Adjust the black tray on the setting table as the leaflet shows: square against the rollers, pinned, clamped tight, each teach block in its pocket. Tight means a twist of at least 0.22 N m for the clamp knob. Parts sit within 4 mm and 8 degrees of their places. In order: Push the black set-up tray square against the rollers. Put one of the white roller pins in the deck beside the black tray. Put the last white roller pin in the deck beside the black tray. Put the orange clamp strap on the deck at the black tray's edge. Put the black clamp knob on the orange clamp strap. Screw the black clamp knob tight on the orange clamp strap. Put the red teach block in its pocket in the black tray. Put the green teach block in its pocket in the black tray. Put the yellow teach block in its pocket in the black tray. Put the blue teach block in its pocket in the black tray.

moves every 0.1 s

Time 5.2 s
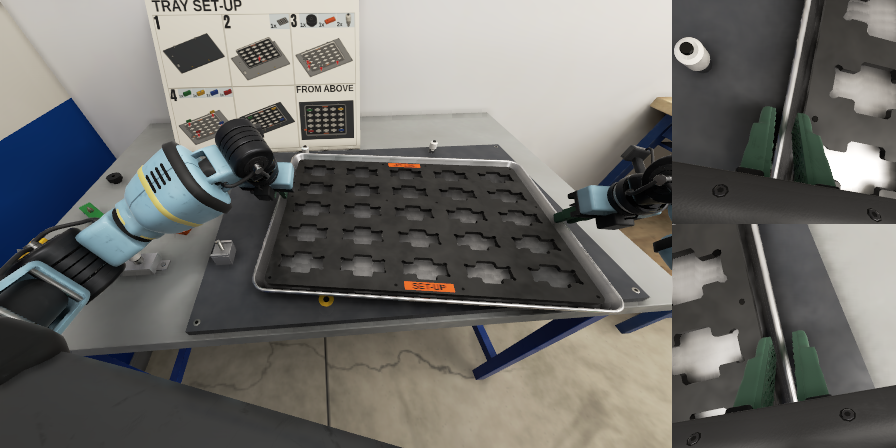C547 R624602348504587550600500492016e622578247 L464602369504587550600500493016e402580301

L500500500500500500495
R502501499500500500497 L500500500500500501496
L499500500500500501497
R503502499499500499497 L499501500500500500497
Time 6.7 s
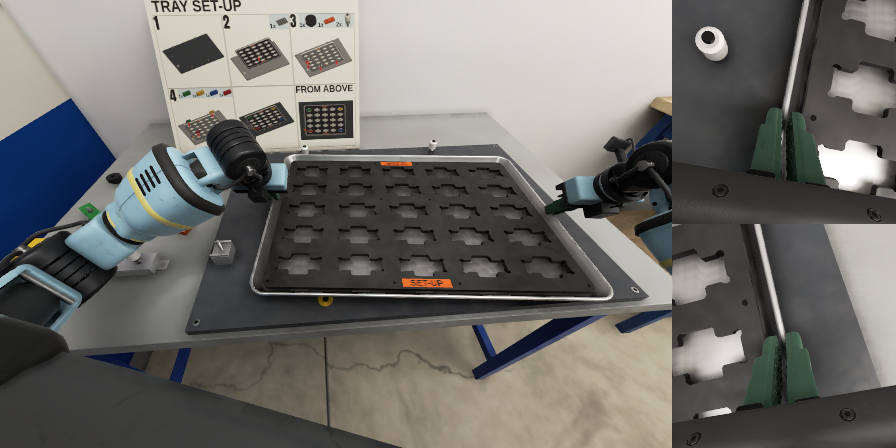C547 R620602356501587549600500499006e617575254 L460602367502587550600499498006e399581299

R484501521501496500500 L479499499500495501500
R483501521501496500500 L478499499500495502500
R483501522501496500500 L478499499500495502500
R483501521501496500500 L479499499500495501500
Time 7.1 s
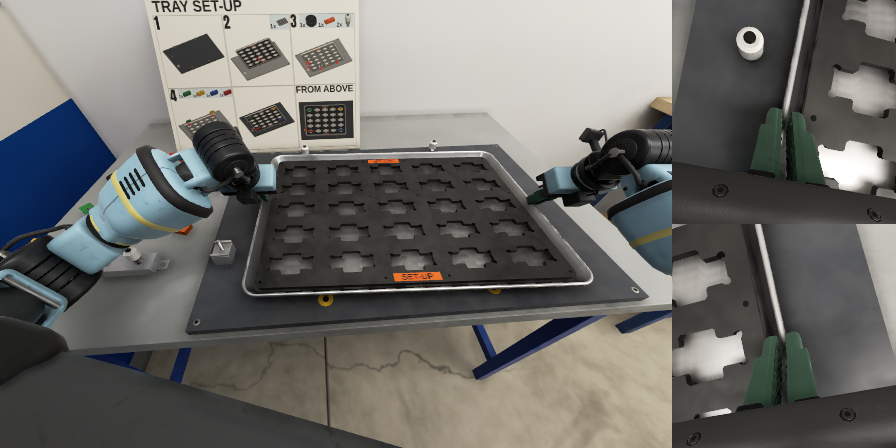C547 R613601364497587549600500504006e611573262 L453602366499587549600499504006e395580297

R486502516 L481499502
R489502511 L485499505
R493502509 L488499508
R495502509 L491500509
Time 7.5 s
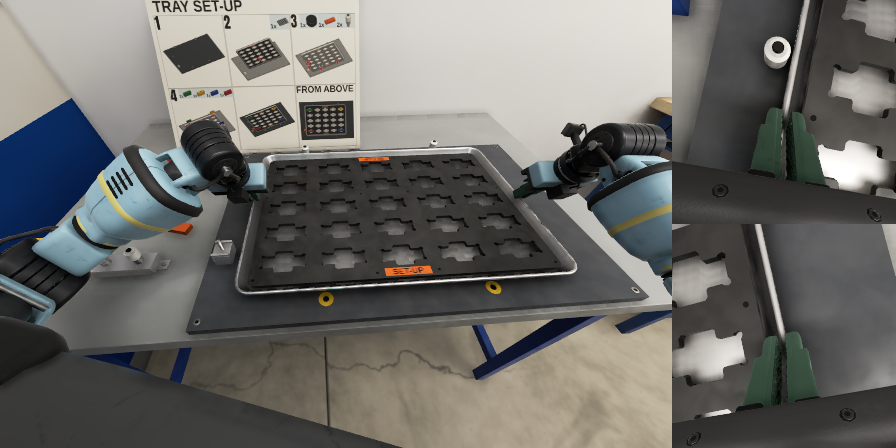C547 R608601370496587550600500507006e607571266 L449602367498587549600499506006e392580296

R499502509 L494500510
R500503509 L496500511
R501503507500500500500 L496500509501499502500
hold
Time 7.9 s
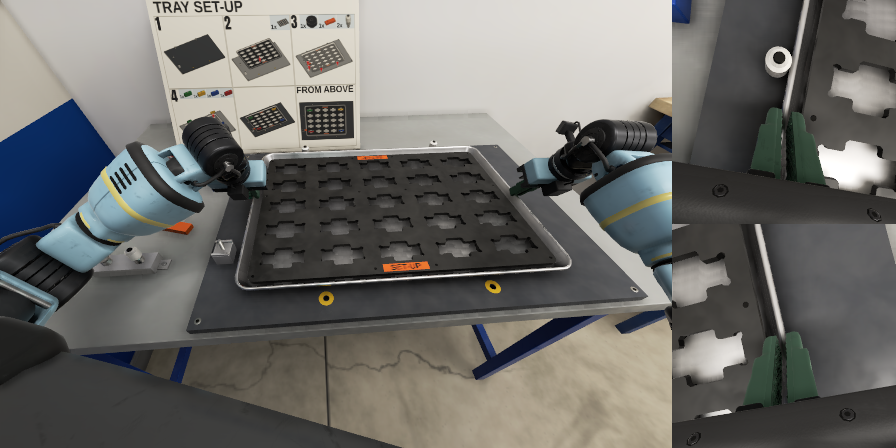C547 R608601372496587549600500507006e605569270 L448602369498587549600499506006e393579297

hold
R501503505501500499518 L496500507502499501518
hold
hold
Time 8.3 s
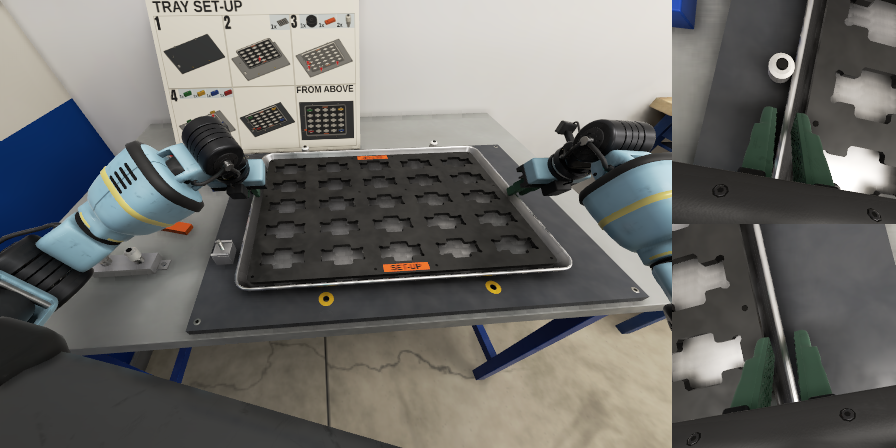C547 R608602372497587549600500507024e604569269 L447602370496587549600500507022e393579296

hold
L501499499
hold
hold
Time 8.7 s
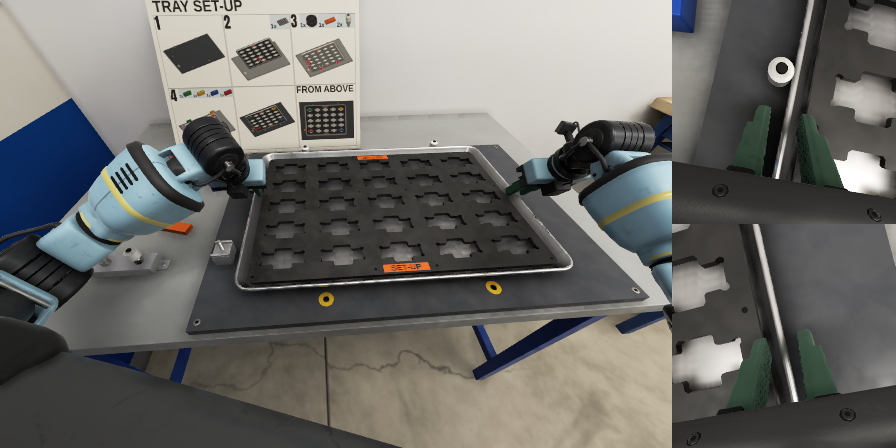C547 R608602373497587550600500507024e604569269 L447602370496586550600500507024e393579296

hold
hold
R500489499 L500493500
R501478497 L500485500
